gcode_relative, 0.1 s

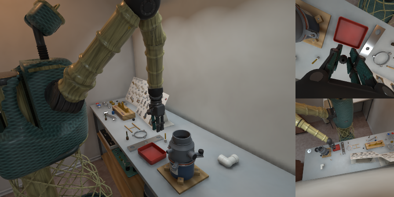R 497 -343 179, 0 -2 -100, 3 100 -2, 24. Base. Camera -88 -1032 667, 57 75 -32, 78 -62 -7

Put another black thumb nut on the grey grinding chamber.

G91 G1 X-8.5 Y-20.3 Z8.3 A-0.2 B0.1 C-1.3 S11.6
